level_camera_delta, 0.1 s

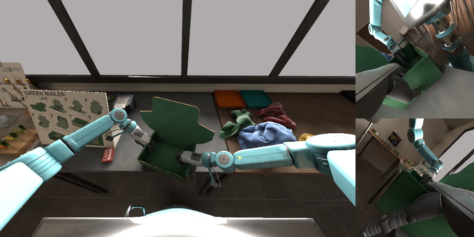R 17 586 223, -38 91 15, -85 -41 32, 59, tips 72 -30 100, 18 32 108, 4 57 126. L -158 572 294, 8 100 -2, -93 9 35, 3, tips 15 -46 122, 21 -64 124, 4 -64 125. Base. Head 0 49. Camera 1453, 0 75 66, 100 0 0

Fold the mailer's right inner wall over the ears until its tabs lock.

R501501500500500499499t499498499i499495495m499501500 L500500500500500500497t503476487i499517493m500509497 B500500500 E501500
